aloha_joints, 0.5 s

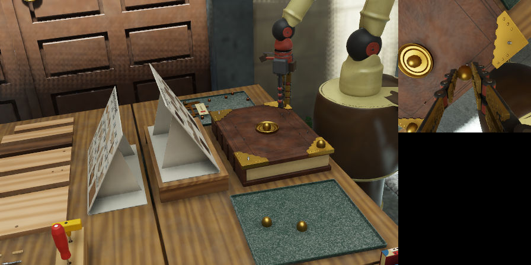R joints 12 -17 36 124 1 36 -139, 354 -66 1013, 0 1 -100, -81 -58 -1, 28. Torso joints 259. Base. Camera 1263 1250 1720, -34 -82 -46, -91 42 -7
[0.212, -0.291, 0.635, 2.166, 0.020, 0.628, -2.422, 0.21, 0.259, 0.000, 0.000, 0.000]

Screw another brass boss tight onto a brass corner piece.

[0.529, -0.303, 0.646, 2.193, 0.004, 0.608, -2.878, 0.14, 0.259, 0.000, 0.000, 0.000]
